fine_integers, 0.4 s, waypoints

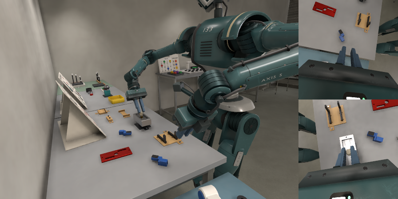R 414 -107 93, -10 56 -82, 98 19 1, 15. L 369 324 155, 10 -57 -82, -98 -20 1, 16. Base. Camera 584 782 421, -23 -93 -28, -96 26 -7
41353,-10737,9343,-16688,-20350,-5253,1478,36880,32358,15518,20678,-16898,6471,1616,0,0,0

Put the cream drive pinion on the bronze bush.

41186,-10380,8476,-16948,-20703,-4924,0,36876,32349,15524,20683,-16902,6462,1616,2,0,0
